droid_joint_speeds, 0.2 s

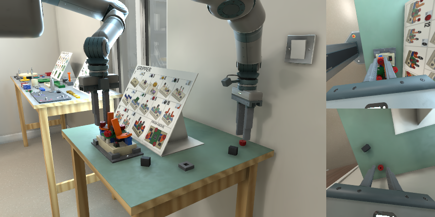R joints 77 23 -116 56 -83 58 -123, 725 -251 43, 0 0 -100, 39 92 0, 40. L joints 80 11 -128 132 -126 68 -135, 311 46 90, 0 -1 -100, 100 6 0, 24. Torso joints 917. Base. Camera -1 -802 367, 55 80 -25, 83 -56 0

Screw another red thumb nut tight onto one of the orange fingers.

[0.00, 0.00, 0.00, 0.01, 0.00, 0.00, 0.01, 0.69, 0.09, -0.06, -0.12, 0.01, -0.03, -0.12, -0.48, 0.86, 0.000, 0.000, 0.000, 0.00]
